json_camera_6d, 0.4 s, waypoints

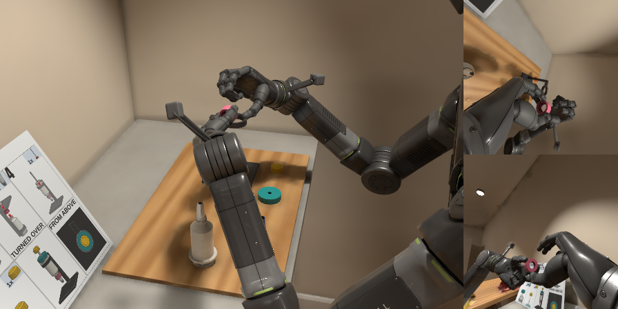R 11 -106 987, -40 59 -70, -58 -75 -31, 50, tips 15 14 125, 24 79 126, 6 79 125, -10 40 66, -22 39 60. L -10 -74 953, 40 -60 70, 58 -43 -70, 26, tips 15 -26 124, 24 -65 126, 6 -67 125, -10 -43 56, -22 -42 51. Base. Camera 700, -1 -87 -49
{"right": {"position": [0.011, -0.106, 0.987], "rotation": [0.713, -0.279, -0.643, -0.577, -0.754, -0.312], "gripper": 0.050, "thumb": [0.015, 0.014, 0.125], "index": [0.024, 0.079, 0.126], "middle": [0.006, 0.079, 0.125], "ring": [-0.010, 0.040, 0.066], "little": [-0.022, 0.039, 0.060]}, "left": {"position": [-0.010, -0.074, 0.953], "rotation": [-0.714, -0.677, -0.177, 0.577, -0.427, -0.696], "gripper": 0.026, "thumb": [0.015, -0.026, 0.124], "index": [0.024, -0.065, 0.126], "middle": [0.006, -0.067, 0.125], "ring": [-0.010, -0.043, 0.056], "little": [-0.022, -0.042, 0.051]}, "base": [0.000, 0.000, 0.000]}

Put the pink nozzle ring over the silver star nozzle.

{"right": {"position": [0.004, -0.096, 0.980], "rotation": [0.713, -0.279, -0.643, -0.577, -0.754, -0.313], "gripper": 0.042, "thumb": [0.015, 0.020, 0.124], "index": [0.024, 0.075, 0.125], "middle": [0.006, 0.076, 0.125], "ring": [-0.010, 0.040, 0.065], "little": [-0.021, 0.039, 0.060]}, "left": {"position": [-0.010, -0.074, 0.953], "rotation": [-0.714, -0.677, -0.177, 0.577, -0.427, -0.696], "gripper": 0.011, "thumb": [0.016, -0.038, 0.122], "index": [0.023, -0.059, 0.123], "middle": [0.006, -0.062, 0.123], "ring": [-0.011, -0.042, 0.056], "little": [-0.021, -0.041, 0.051]}, "base": [0.000, 0.000, 0.000]}
